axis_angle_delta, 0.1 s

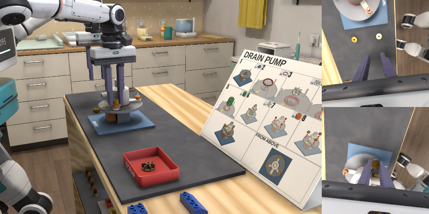R 512 -102 113, 0 0 -100, -91 -42 0, 22. L 426 126 137, 0 0 -100, -93 -36 0, 34. Camera 613 -1081 416, 4 95 -32, 100 -4 0

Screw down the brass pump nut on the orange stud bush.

right position: 0.0 0.0 0.1; rotation: 0.00 0.00 -1.00 7.6; gripper: 0.0
left position: 0.0 0.0 0.0
